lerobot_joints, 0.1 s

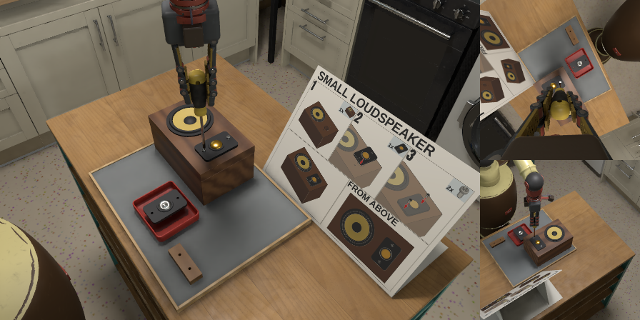R joints 15 2 24 88 0 66 116, 554 -141 304, 0 -1 -100, -75 66 0, 30. Torso joints 255. Camera 120 -608 803, 52 43 -74, 64 -77 0
{"j1.pos": 15.0, "j2.pos": 1.7, "j3.pos": 24.2, "j4.pos": 87.9, "j5.pos": -0.3, "j6.pos": 65.9, "j7.pos": 116.5, "grip.pos": 23, "t1.pos": 254.9}

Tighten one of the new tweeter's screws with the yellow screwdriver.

{"j1.pos": 15.1, "j2.pos": 1.9, "j3.pos": 24.1, "j4.pos": 87.7, "j5.pos": -0.2, "j6.pos": 65.9, "j7.pos": 86.9, "grip.pos": 16, "t1.pos": 255.0}
